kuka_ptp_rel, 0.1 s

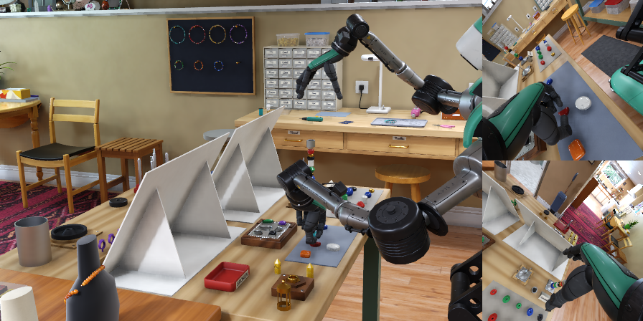R joints 88 55 -44 99 -113 100 -148, 539 -286 326, 0 0 -100, 100 0 0, 96, tips 15 -12 123, 21 106 124, 4 106 125, -13 107 122, -28 104 102. L joints 58 40 -57 95 91 -74 -53, 469 73 15, 0 0 -100, 9 100 0, 10, tips 18 -29 106, 18 -65 108, 7 -44 75, -10 -40 66, -21 -39 59. Torso joints 255. Base. Camera 149 1463 583, 33 -91 -24, -94 -34 -3

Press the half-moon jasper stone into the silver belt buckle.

L: PTP_REL {A1 -0.06, A2 -0.27, A3 -0.10, A4 -0.47, A5 -0.12, A6 0.11, A7 -0.28}
L: GRIP(9.6)
